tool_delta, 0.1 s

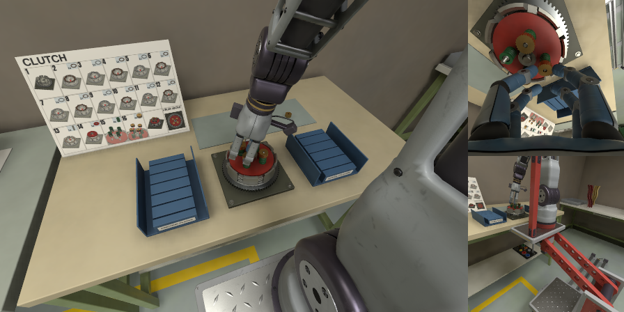R 20 392 353, -22 97 5, -24 0 -97, 21, tips 18 -20 147, 18 18 147, -18 15 147, -18 -15 147. Base. Head -19 49. Camera 1374, 0 76 65, 100 0 0

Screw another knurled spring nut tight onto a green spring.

R500500500500500500481t500528486i500464478m500466479r500535478 B500500500
